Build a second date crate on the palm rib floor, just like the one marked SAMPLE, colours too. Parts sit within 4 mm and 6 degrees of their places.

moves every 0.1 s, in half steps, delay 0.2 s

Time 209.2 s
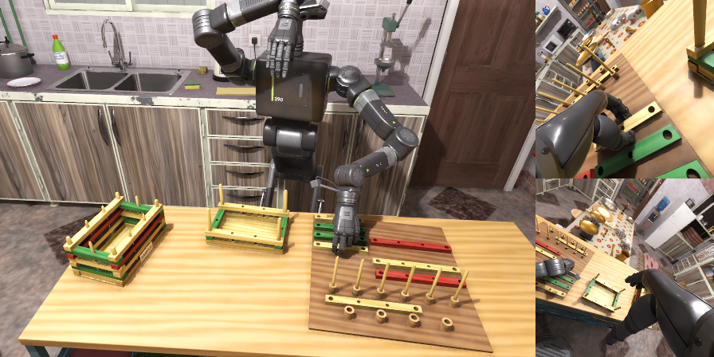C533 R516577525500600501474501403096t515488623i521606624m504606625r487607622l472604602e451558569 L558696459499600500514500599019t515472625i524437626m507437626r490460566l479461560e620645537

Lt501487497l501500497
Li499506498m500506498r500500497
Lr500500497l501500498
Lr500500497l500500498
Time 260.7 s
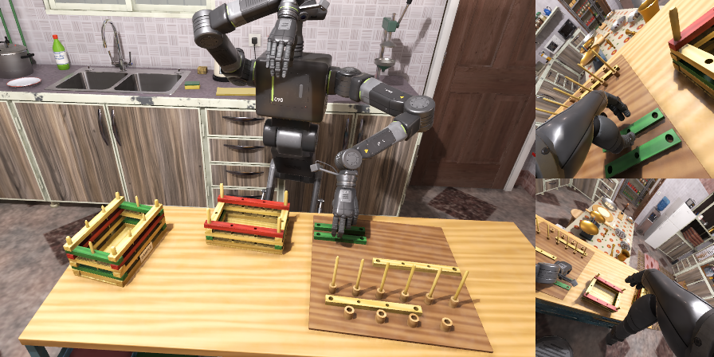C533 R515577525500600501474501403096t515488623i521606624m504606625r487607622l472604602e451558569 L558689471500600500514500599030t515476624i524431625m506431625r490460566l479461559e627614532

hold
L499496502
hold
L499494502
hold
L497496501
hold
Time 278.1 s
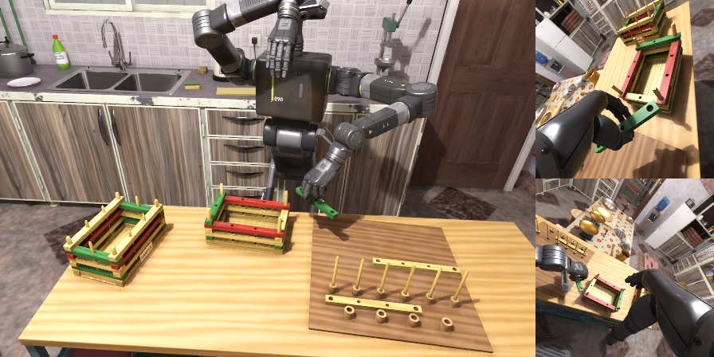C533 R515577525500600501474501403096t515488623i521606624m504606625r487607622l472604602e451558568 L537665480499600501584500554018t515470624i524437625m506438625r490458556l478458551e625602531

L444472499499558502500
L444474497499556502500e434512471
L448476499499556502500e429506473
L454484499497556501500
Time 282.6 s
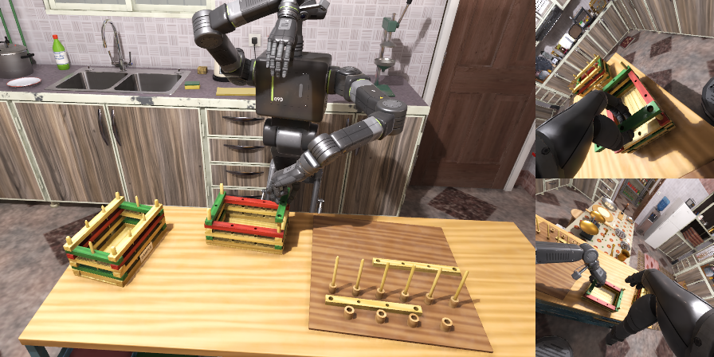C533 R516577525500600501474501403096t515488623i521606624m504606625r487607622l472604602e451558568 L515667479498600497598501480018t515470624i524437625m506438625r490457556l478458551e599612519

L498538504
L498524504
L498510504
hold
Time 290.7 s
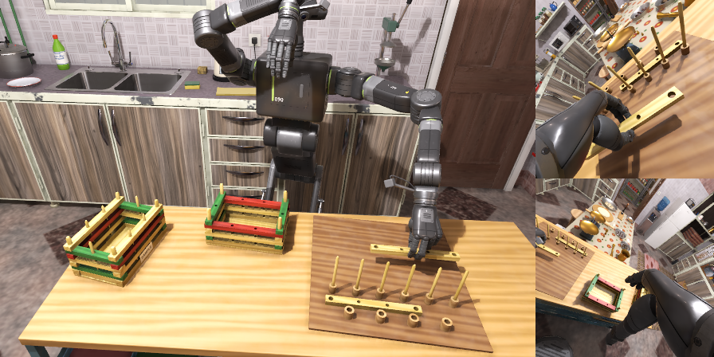C533 R516577525500600501474501403096t515488623i521606624m504606625r487607622l472604602e451558568 L605680441499600500515500599017t515470624i524438625m506438625r490459557l478459551e634609537

L361464524e457476470
L360466525500502500500e447476466
L360462525500502500500e441478465
L363462527500504500500e436474467
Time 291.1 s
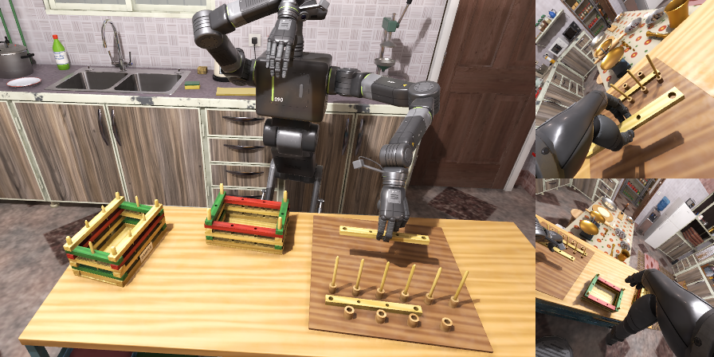C533 R515577525500600501474501403096t515488623i521606624m504606625r487607622l472604602e451559568 L580669445500600500516500599017t515470624i524438625m506438625r490458556l478458551e628602533

L363464527
L361462528
L362462526500502500500e413480470
L362462526e405480473
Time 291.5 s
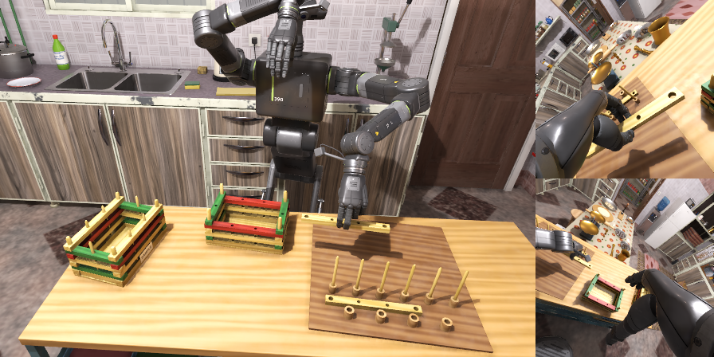C533 R516577525500600501474501403096t515488623i521606624m504606625r487607622l472604602e451558568 L552662450500600500518500598017t515470624i524438625m506438626r490458556l478458551e615597526

L362462526e398480479
L361464528499502502500e393480485
L361462528
L363464527498502499500
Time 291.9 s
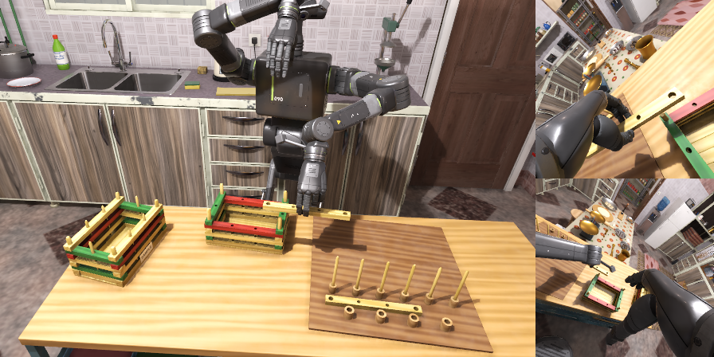C533 R515577525500600501474501403096t515488623i521606624m504606625r487607622l472604602e451558568 L525655455500600500518500598017t515470624i524438625m506438626r490458556l478458551e596593520

L365472528500502500500
L377508526e385518508
L399544521499502502500e404532510
L440562513
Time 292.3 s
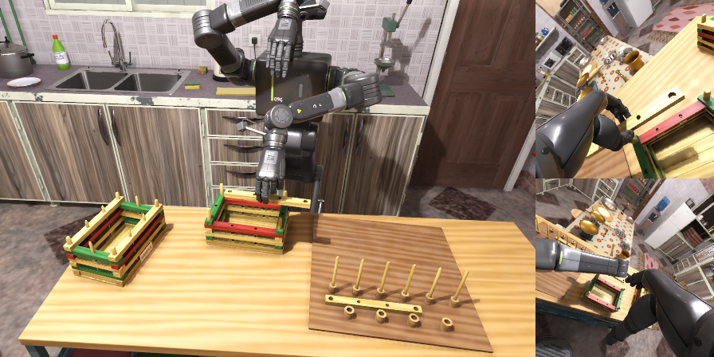C533 R515577525500600501474501403096t515488623i521606624m504606625r487607622l472604602e451558568 L496649460500600500520500598017t515470624i524438625m506438626r490458556l478458551e573591520

L475556507
L499532502
L502512501
L504498502498500499500
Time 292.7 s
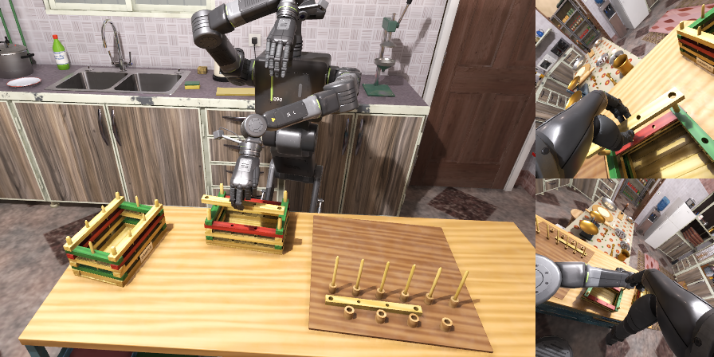C533 R515577525501600501474501403096t515488623i521606624m504606625r487607622l472604602e451558568 L482659463499600500521500598017t515470624i524438625m506438626r490458556l478458551e559597521

L501498503
hold
L502498501501498498500
L505498502500498496500
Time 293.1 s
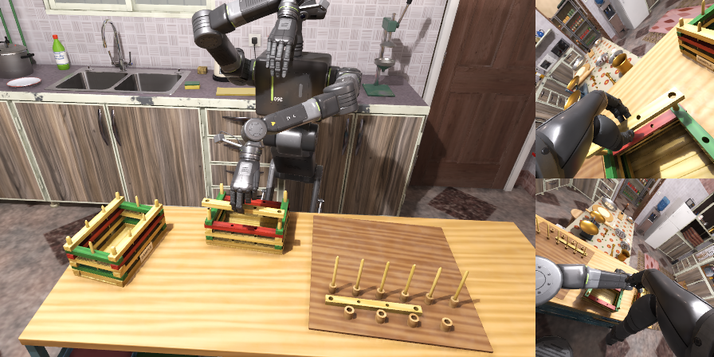C533 R515577525500600501474501403096t515488623i521606624m504606625r487607622l472604602e451558568 L482661463499600499521501598017t515470624i524438625m506438626r490458556l478458551e559598521

L505500502499496493500
L503502503
hold
hold
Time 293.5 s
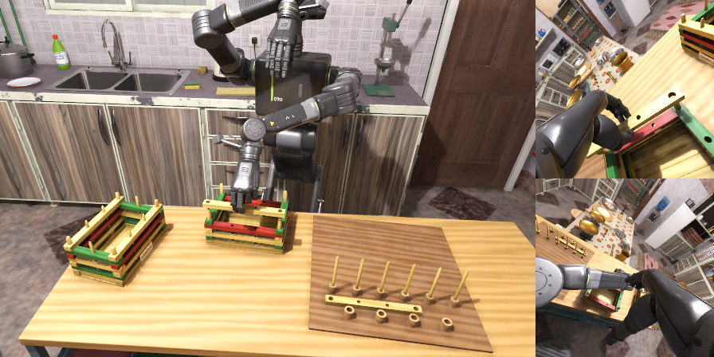C533 R515577525500600501474501403096t515488623i521606624m504606625r487607622l472604602e451558568 L483661463502600499519500598017t515470624i524438625m506438626r490458556l478458551e558598521

hold
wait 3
L504498502
hold
hold
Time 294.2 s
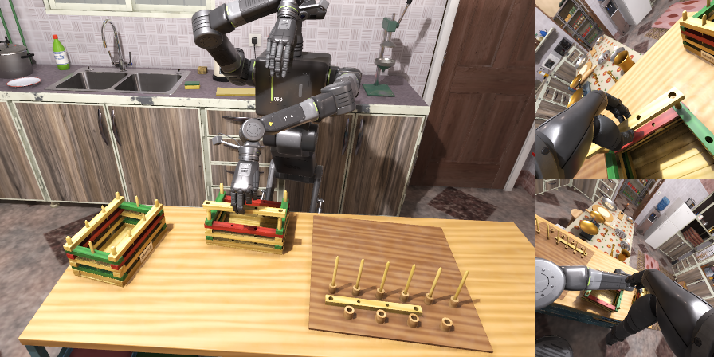C533 R515577525501600501474501403096t515488623i521606624m504606625r487607622l472604602e451558568 L483662463503600499519500598017t515470624i524438625m506438626r490458556l478458551e557599521

hold
L497498503499500497500
L496500505
L496500505499500497500
hold
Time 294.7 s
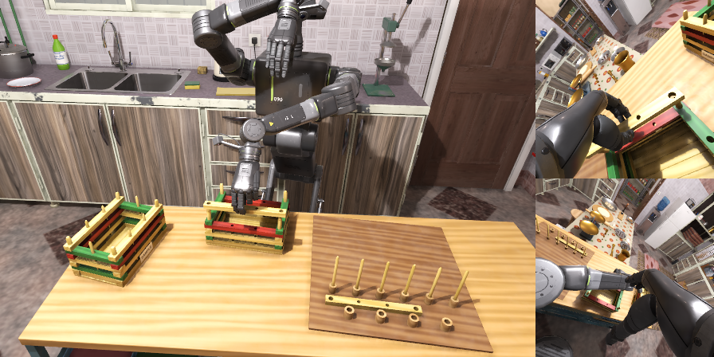C533 R515577525500600501474501403096t515488623i521606624m504606625r487607622l472604602e451558568 L483662463503600499519500598017t515470624i524438625m506438626r490458556l478458551e557599521

hold
hold
L502498501500498500500
L502500501499498497500
L501506503
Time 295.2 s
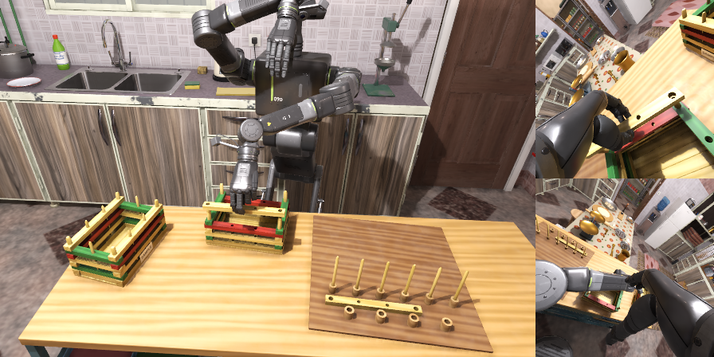C533 R515577525500600501474501403096t515488623i521606624m504606625r487607622l472604602e451558568 L483662463505600499519500598017t515470624i524438625m506438626r490458556l478458551e556599522

L498510504
L498508504
hold
hold
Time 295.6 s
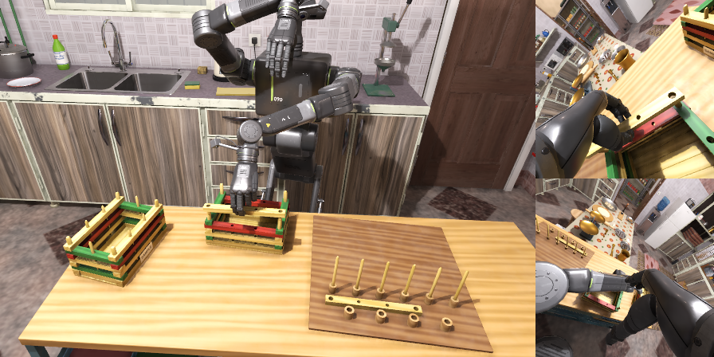C533 R515577525500600501474501403096t515488623i521606624m504606625r487607622l472604602e451558568 L483664463506600498518500598017t515470624i524438625m506438626r490458556l478458551e555600522

L499498502499500502500
L499500502500500504500
L502502501502500505500
L504504502501500507500
hold
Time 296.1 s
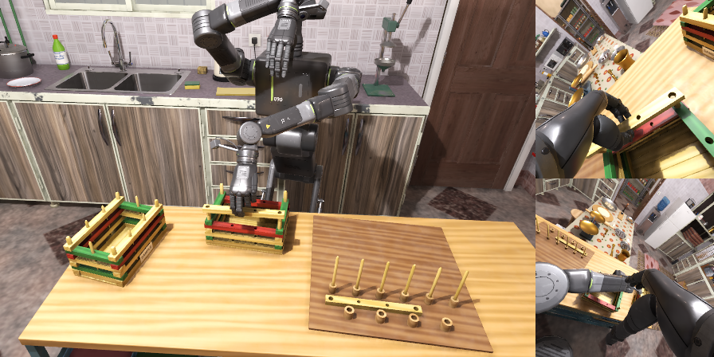C533 R515577525501600501474501403096t515488623i521606624m504606625r487607622l472604602e451558568 L482665463505600498518501598017t515470624i524438625m506438626r490458556l478458551e555600522

hold
hold
hold
L499512502
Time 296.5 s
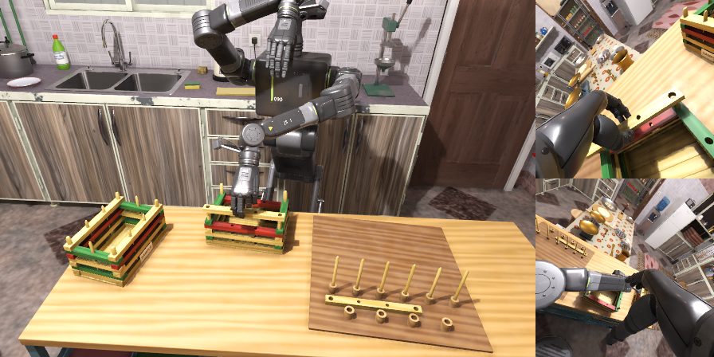C533 R515577525500600501474501403096t515488623i521606624m504606625r487607622l472604602e451558568 L482665463501600499518501598017t515470624i524438625m506438626r490458556l478458551e557601521

L501526503500502500500
L501534503e496516500
L502528501e497514501
L501522503e496514500
L501514503e496510500
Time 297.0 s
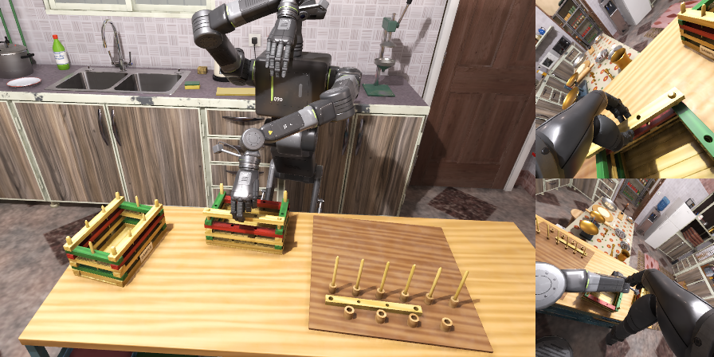C533 R515577525501600501474501403096t515488623i521606624m504606625r487607622l472604602e451558568 L482670463501600499518501598017t515470624i524438625m506438626r490458556l478458551e557603521

L502508501e499504502
hold
hold
hold
